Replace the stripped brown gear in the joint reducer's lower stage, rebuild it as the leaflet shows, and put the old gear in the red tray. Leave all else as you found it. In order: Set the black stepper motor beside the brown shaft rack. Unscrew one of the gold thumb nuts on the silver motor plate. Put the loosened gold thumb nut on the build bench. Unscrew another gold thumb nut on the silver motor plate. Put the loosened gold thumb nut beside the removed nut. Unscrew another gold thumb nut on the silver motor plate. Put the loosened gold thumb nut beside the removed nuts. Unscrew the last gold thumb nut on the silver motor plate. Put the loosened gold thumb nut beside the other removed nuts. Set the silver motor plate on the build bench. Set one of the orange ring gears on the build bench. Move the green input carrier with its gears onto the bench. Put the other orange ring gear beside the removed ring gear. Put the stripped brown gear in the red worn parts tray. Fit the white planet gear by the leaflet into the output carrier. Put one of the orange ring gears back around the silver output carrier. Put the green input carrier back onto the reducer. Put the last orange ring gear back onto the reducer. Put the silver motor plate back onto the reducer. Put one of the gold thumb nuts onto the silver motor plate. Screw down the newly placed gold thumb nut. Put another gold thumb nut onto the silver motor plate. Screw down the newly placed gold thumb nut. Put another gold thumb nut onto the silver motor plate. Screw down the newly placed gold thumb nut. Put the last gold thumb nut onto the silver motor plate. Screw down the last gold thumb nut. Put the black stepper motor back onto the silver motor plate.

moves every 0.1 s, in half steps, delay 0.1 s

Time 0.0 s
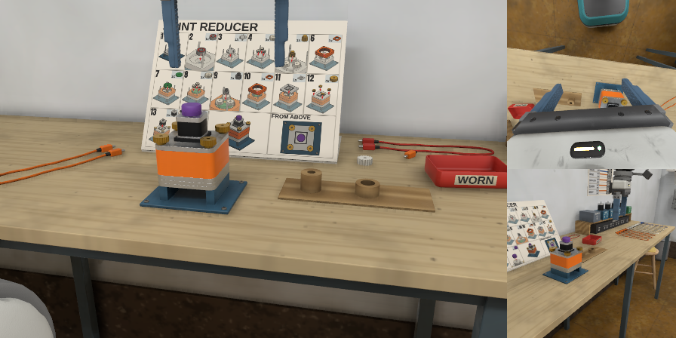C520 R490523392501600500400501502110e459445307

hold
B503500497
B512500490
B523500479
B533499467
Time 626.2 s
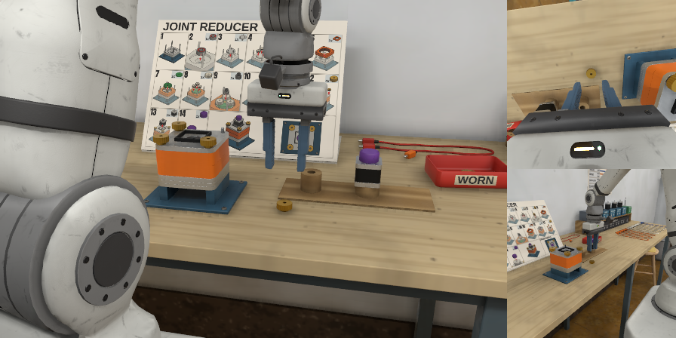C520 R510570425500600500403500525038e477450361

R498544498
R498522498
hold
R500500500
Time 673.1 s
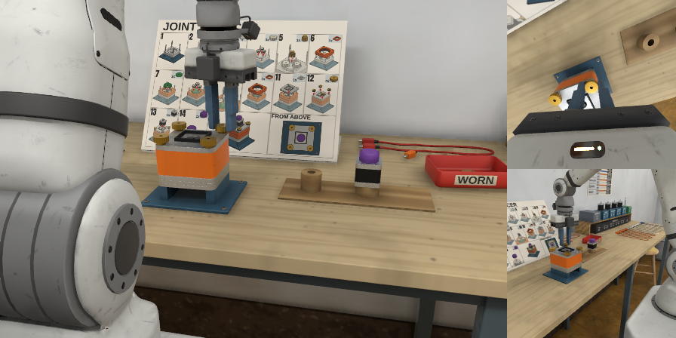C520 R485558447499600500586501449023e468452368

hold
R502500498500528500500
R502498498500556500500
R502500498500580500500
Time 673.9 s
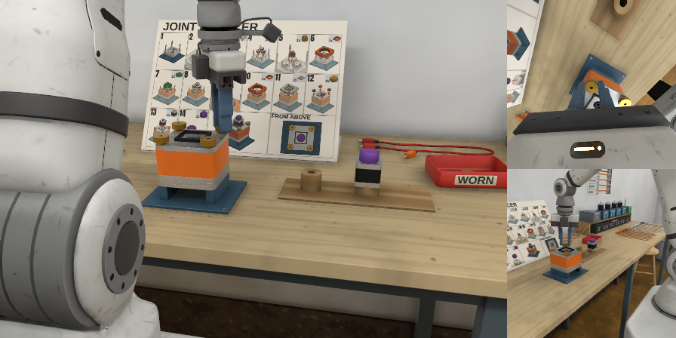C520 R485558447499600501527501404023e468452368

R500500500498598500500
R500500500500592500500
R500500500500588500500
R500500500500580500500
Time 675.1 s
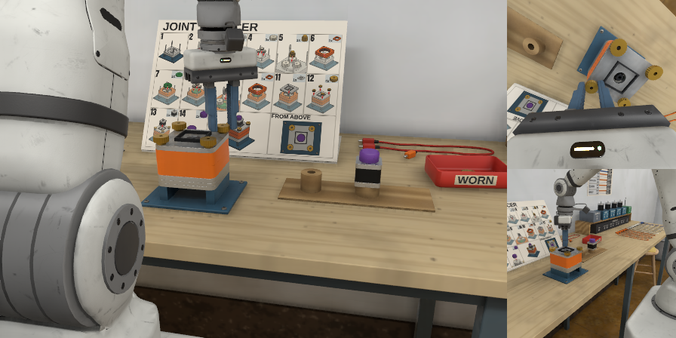C520 R485558447501600500406501465023e468452368

R500500500500514500500
R500500500500510500500
R500500500500510500500
R500500500500510502500
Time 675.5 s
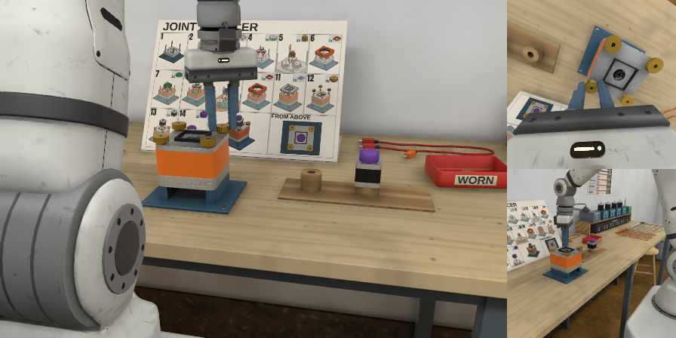C520 R485558447501600500403501475023e468452368

R500500502500510502500
R500498502500516500500
R500498502500524500500
R500498502500528500500
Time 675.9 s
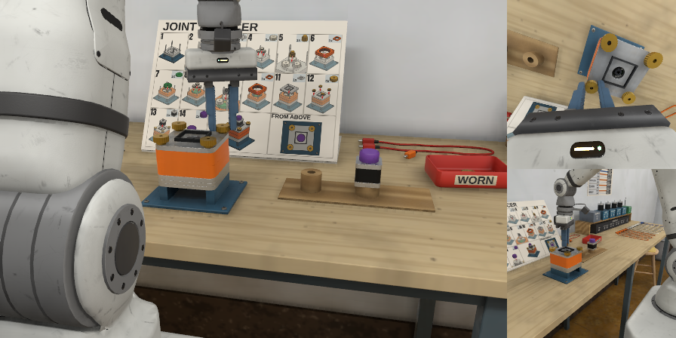C520 R485558447501600500401501484023e468452368

R500498502500528500500
R502498502500528500500
R502498502502528500500
R502500502502530500500
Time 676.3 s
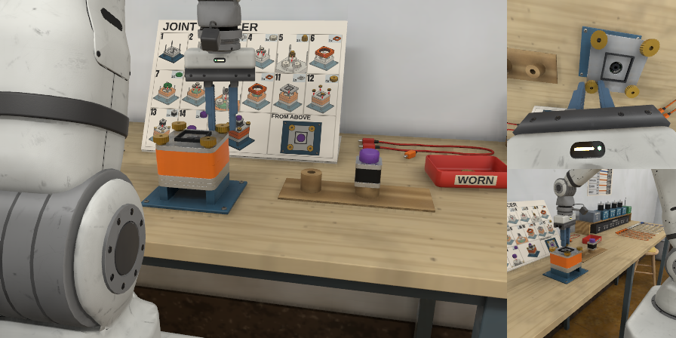C520 R485558447500600499400501504023e468452368

R502500502502530500500
R502500502500528500500
R502500502500528500500
R502500502500522500500
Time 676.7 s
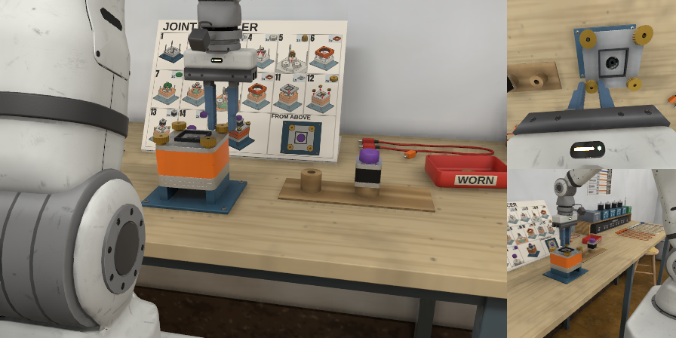C520 R485558447500600499403500523023e468452368

R502500502500516500500
R502500502500512498500
R502500502500510498500
R502500500502510500500
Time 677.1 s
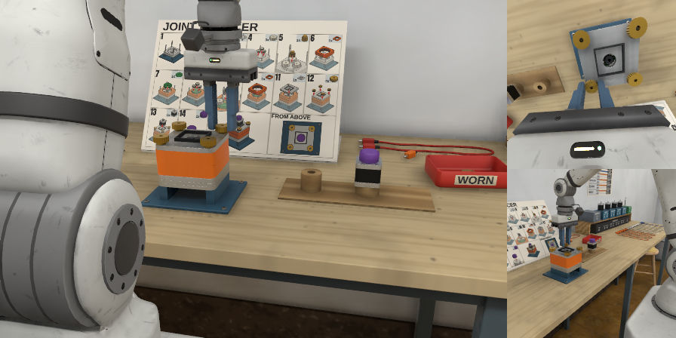C520 R485558447501600499406501533023e468452368

R502498500502510500500
R502498500500510500500
R502500500500512500500
R502500500500512500500
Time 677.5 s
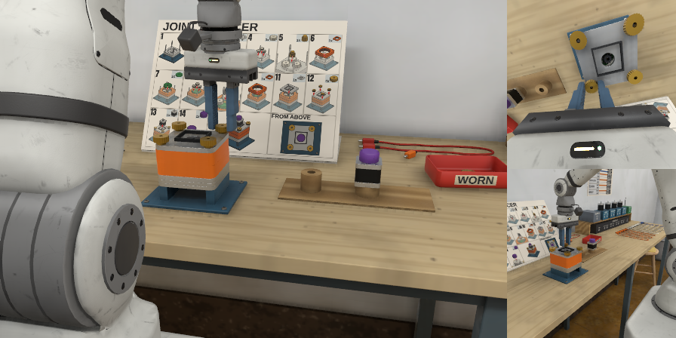C520 R485558447500600499408500539023e468452368

R502500500500512500500
R502500500500510500500
R500500500500496500500
hold
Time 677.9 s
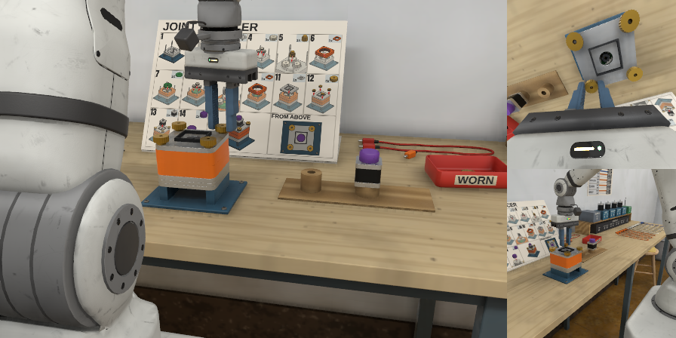C520 R485558447500600499410500545023e468452368

R500500500500496500500
hold
hold
R500500500500500500515
R500500500500500500513
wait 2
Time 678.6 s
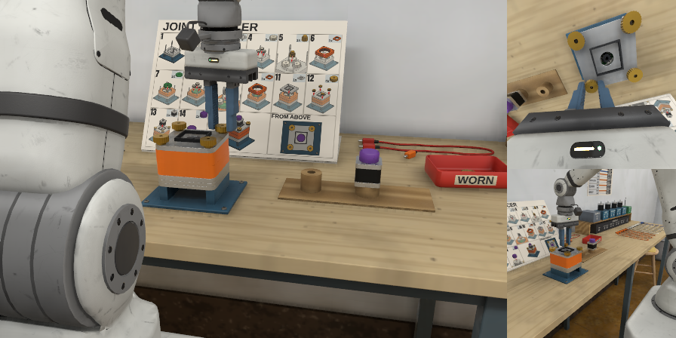C520 R485558448500600499409500542023e468452368

hold
hold
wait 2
R500486498500498500526
R502470498
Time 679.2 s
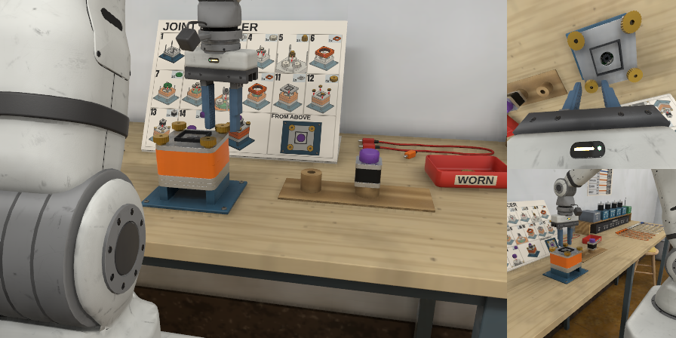C520 R485558448500600499409500542036e468452368

R517458496500496500500
R535458494500494500500
R560474489500494500500
R578490485500492500500
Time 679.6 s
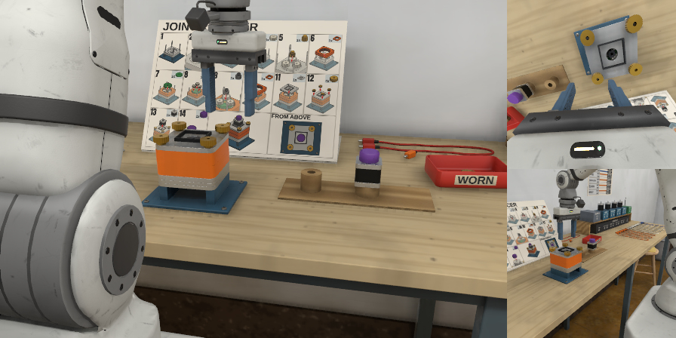C520 R489550447500600500408500539062e469451365

R588502486500492500500
R590504486500492498500
R588504486500492498500
R590502486500492498500
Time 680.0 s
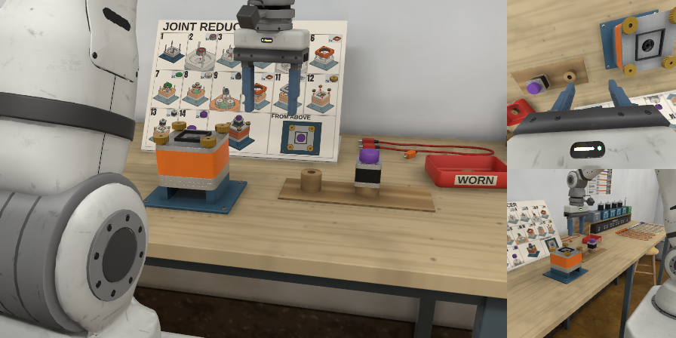C520 R507550444500600500406500534062e474451365

R592504487500494500500
R592504485500494500500
R590504484500492498500
R590506488500492498500
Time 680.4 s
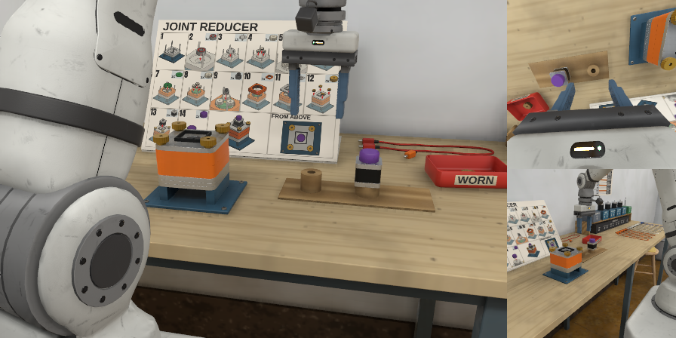C520 R526551441500600500404500529062e482454367

R586514490498494498500
R578530489498494498500
R553554492
R529574495
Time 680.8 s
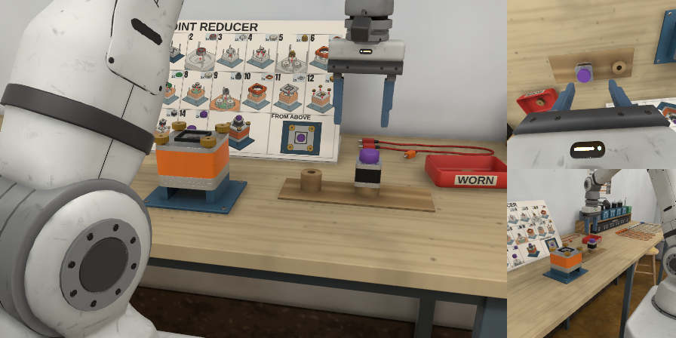C520 R543555439501600499403501524062e490457370

R510580499500498500500
R502574500
R498558500
R500540500
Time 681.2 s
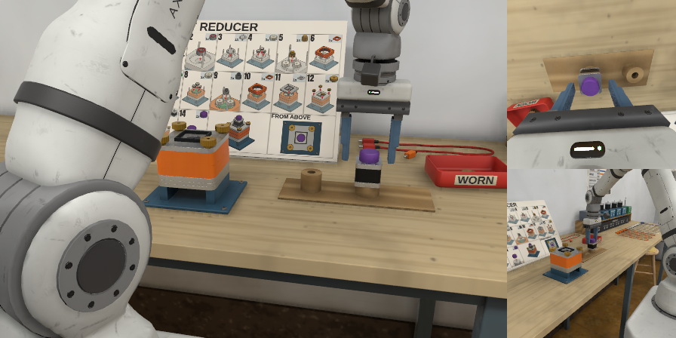C520 R545571438501600499403501523062e496462375

R500520500
hold
R498500500
hold
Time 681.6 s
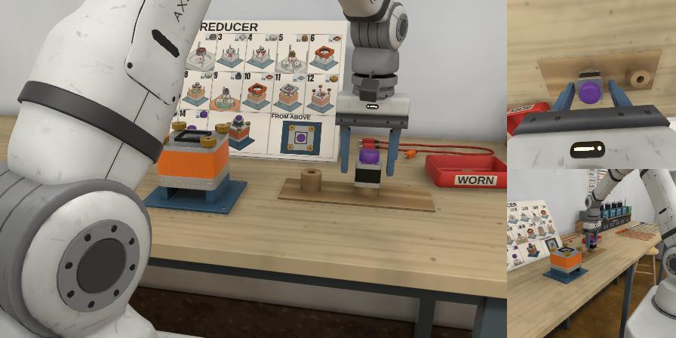C520 R545575438501600499403501523062e497464377

R500500500500500500494
R502498498
hold
R502500496500502500494
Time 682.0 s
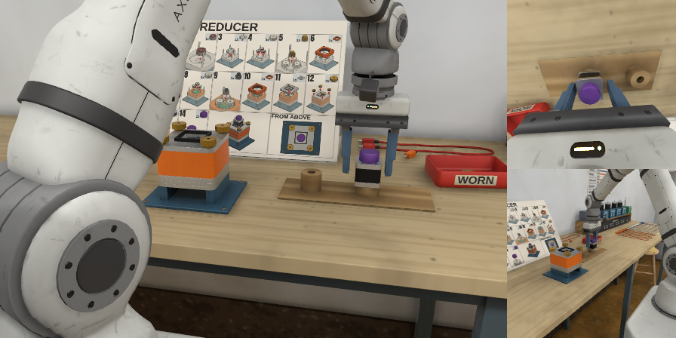C520 R545575438501600499403501523056e497464377

R502500496
R502500496500500500494
hold
R500498500500500500494
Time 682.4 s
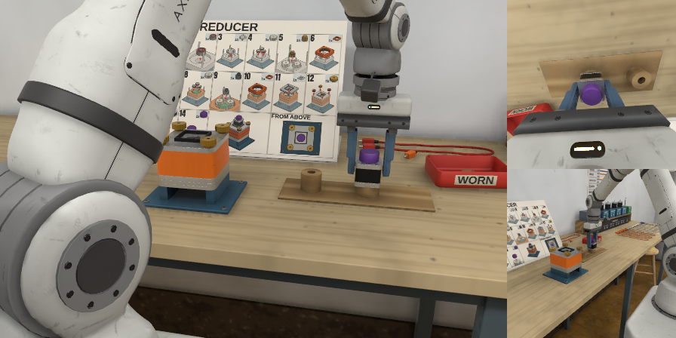C520 R545575437501600499403501523045e497464377

hold
R500498500500500500494
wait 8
R498482500
R498466500
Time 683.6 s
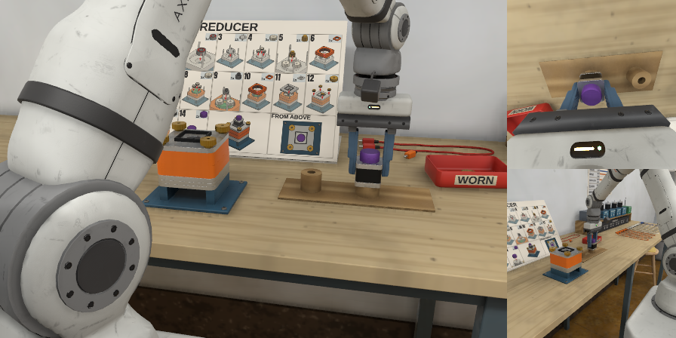C520 R545575437501600499403501524042e497464377

R498446500
R500432500
R500416500
R500408498
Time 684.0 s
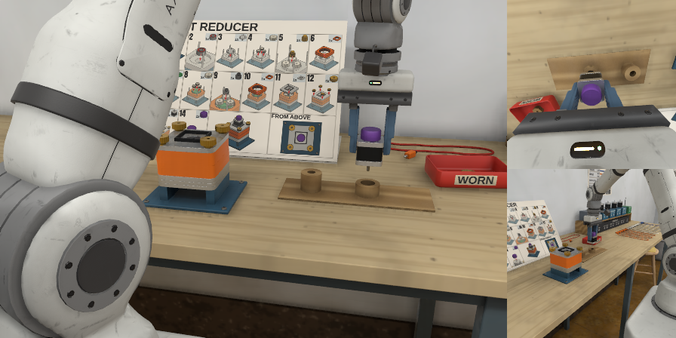C520 R545563438501600499403501524042e495461374

R492410499
R480418500
R456436501
R433456502
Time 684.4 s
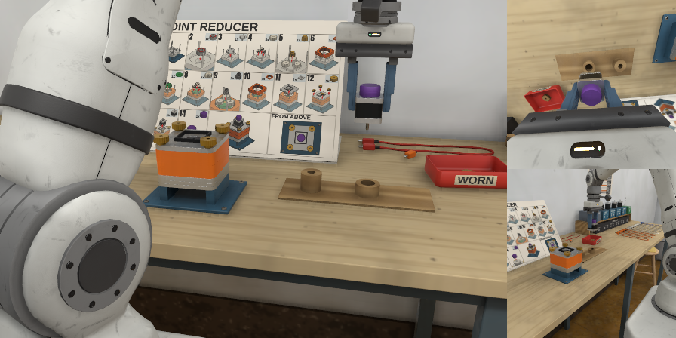C520 R542546438501600499403501524042e490456368

R417476502
R411490504
R411498504
R413498506
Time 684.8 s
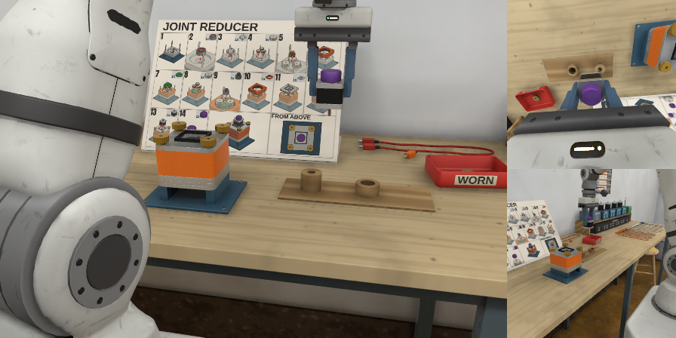C520 R526542438501600499403501524042e481452363

R413498506
R411498502
R409498501
R409496501
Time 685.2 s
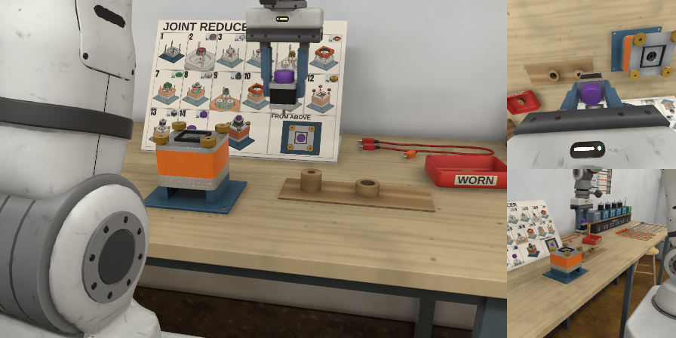C520 R508542439501600499403501524042e474450360

R409498503
R409500503
R409500505
R413502504
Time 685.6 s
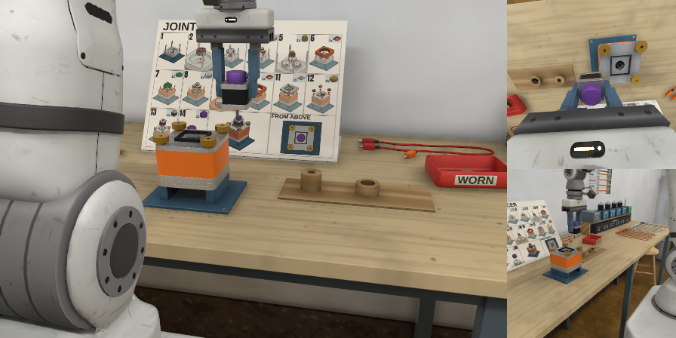C520 R489542440501600499403501524042e468448356

R421510501
R436518499
R462526500
R486528498
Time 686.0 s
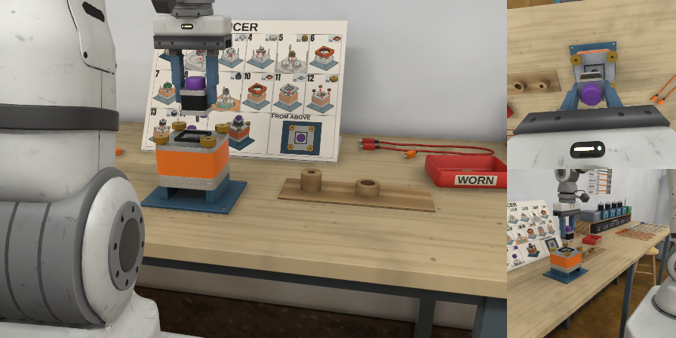C520 R474545440501600499403501524042e464447355

R500520500
hold
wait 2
R500498500
R498502500
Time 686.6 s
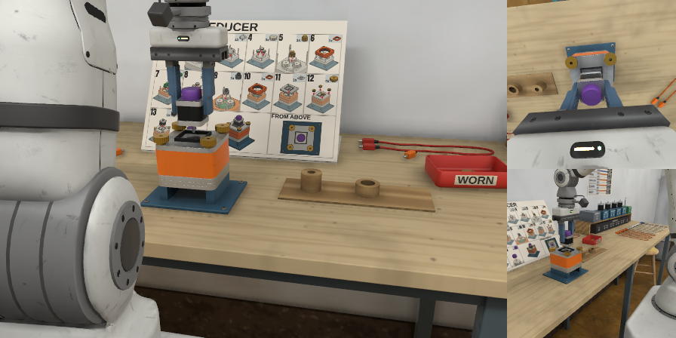C520 R473549440501600499403501524042e464448357

R498504502
R500506502
R500506500
R500506498
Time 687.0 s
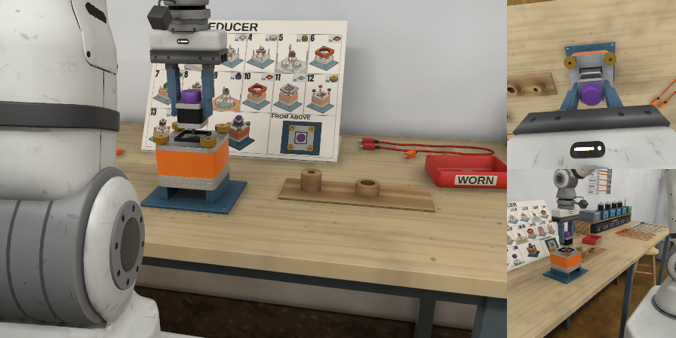C520 R473550440501600499403501524042e464448358

R498504498
R498502500
R500502500
R500502500
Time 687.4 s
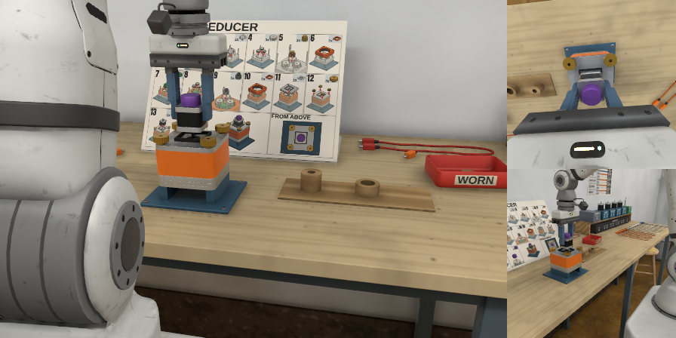C520 R473551440501600499403501524042e464448358

R500502500
hold
R500500500
R500502500
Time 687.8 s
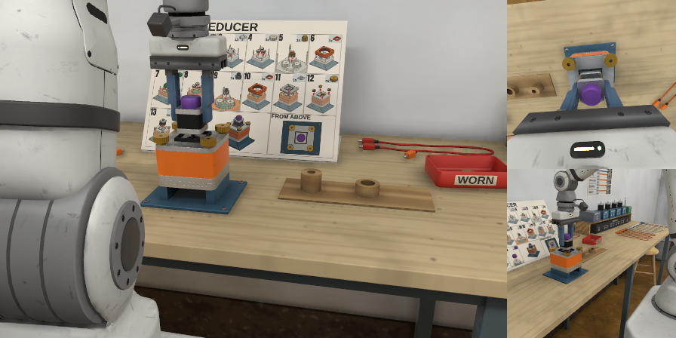C520 R473552440501600499403501524042e464448359

R500502500
R500502500
hold
R500500498
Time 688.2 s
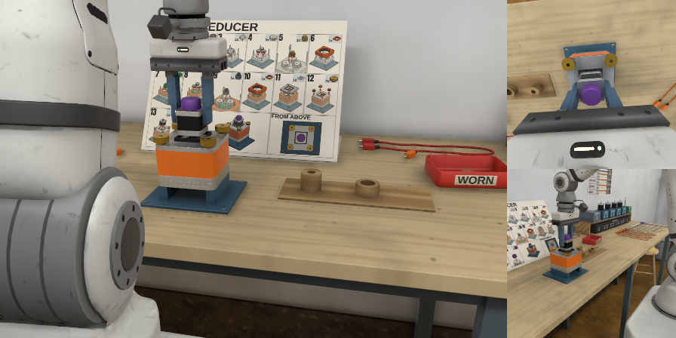C520 R473553440501600499403501524042e464448359

R500500498
R500502498
R500502500
R500502500
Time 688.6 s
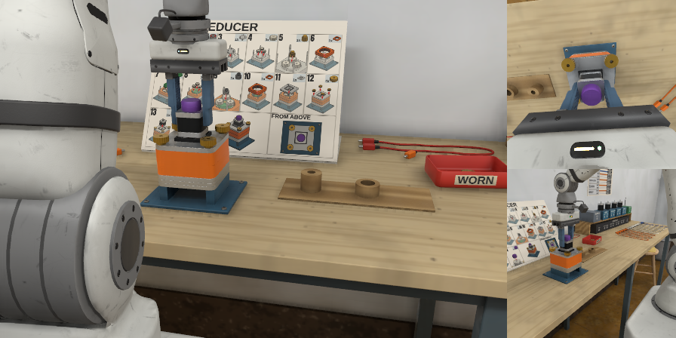C520 R473554440501600499403501524042e464448359

hold
R500502498
hold
R500502498
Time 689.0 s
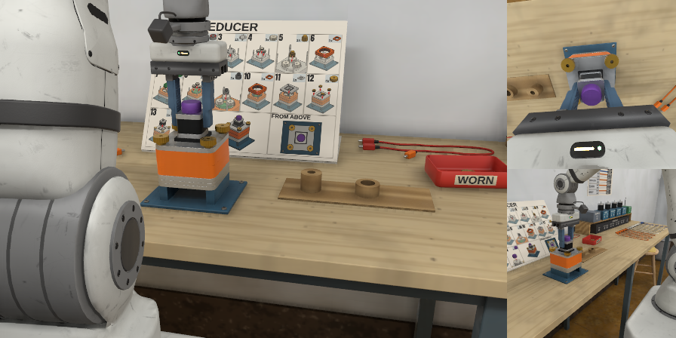C520 R473554440501600499403501524042e464449359

R500502498
R500502498
R500502498500500500500
hold
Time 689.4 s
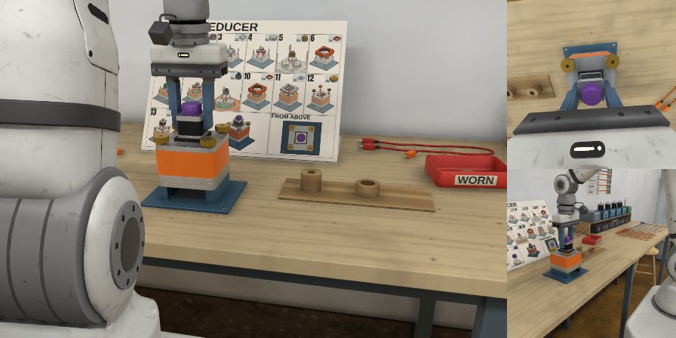C520 R473555440501600499403501524042e464449360

R498500498
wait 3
R498502498
R500504498
hold
R500506500
hold
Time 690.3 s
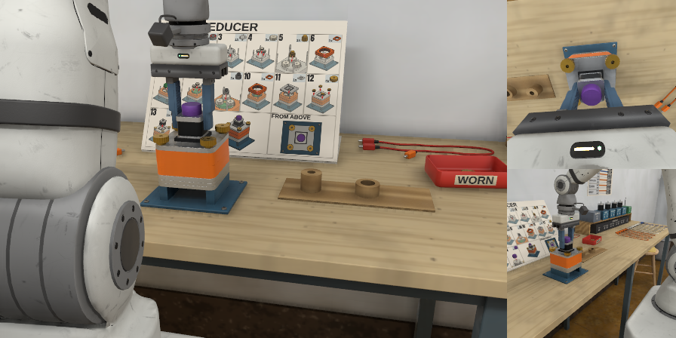C520 R473555440501600500403501524042e464449360

R500506498
R500508498
hold
R500510498
hold
R500512498
hold
R500514498
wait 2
R500516498
hold
R500498502
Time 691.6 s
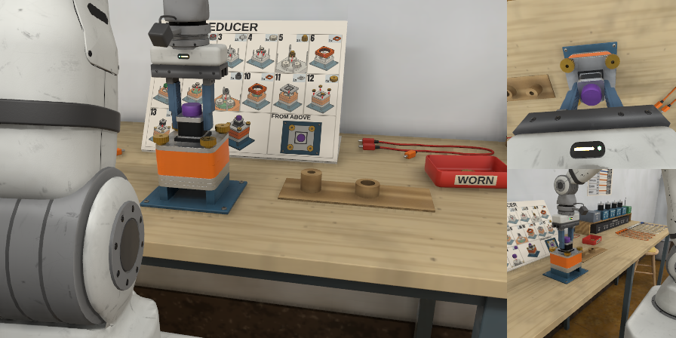C520 R473555440501600500403501524042e464449360

R500498500
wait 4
R500498498
hold
hold
hold
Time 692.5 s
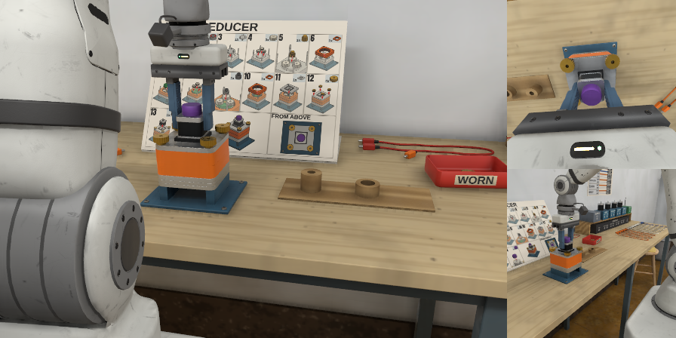C520 R473555440501600500403501524042e464449360

R500496498
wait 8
R500500498500500500528
R500502498
hold
hold
hold
hold
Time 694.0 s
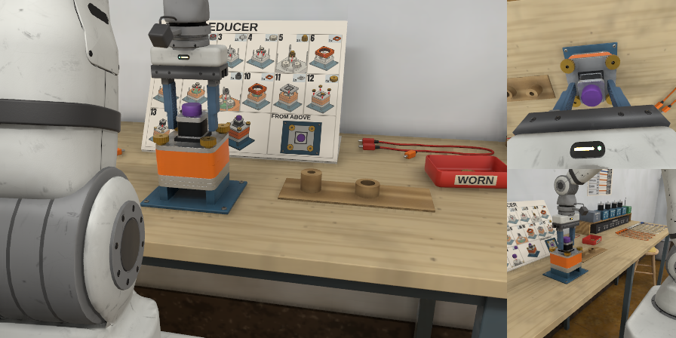C520 R473555440501600500403501524062e464449360

hold
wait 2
R500502500
hold
hold
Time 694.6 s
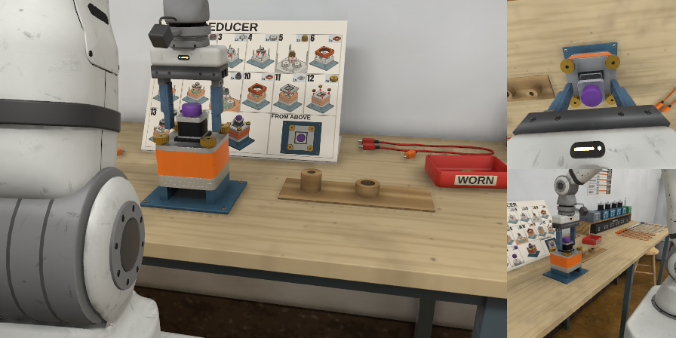C520 R473556440501600500403501524070e464449360

hold
R500484500
R500466500
R500444500
R498430498
